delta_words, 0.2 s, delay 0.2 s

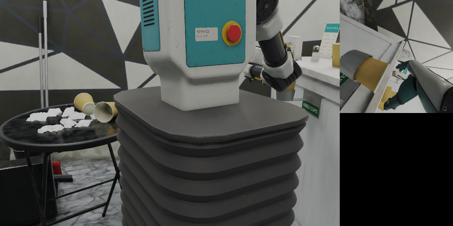R 537 203 1396, 96 26 3, -3 0 100, 96, tips 16 -11 123, 24 105 125, 6 105 126, -10 41 66, -22 39 60. Base. Camera 1119, 0 29 96, 100 1 0

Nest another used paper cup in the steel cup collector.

R right 0t500500500i500500500m500500500r500500500l500500500 B500500539
